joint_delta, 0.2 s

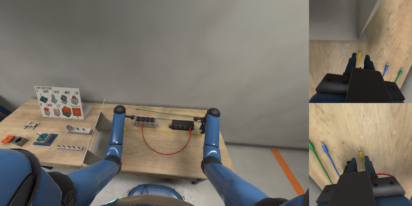R joints 14 24 80 0 -103 75, 562 -335 77, 0 0 -100, -100 -1 0, 27. L joints 8 17 90 -11 -100 80, 549 324 81, 8 20 -98, 100 1 8, 27. Torso joints 716. Base. Camera 110 8 843, 68 6 -73, 9 -100 0

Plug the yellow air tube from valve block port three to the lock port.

R496496483500521506500 L494499479500521512500 B500500500
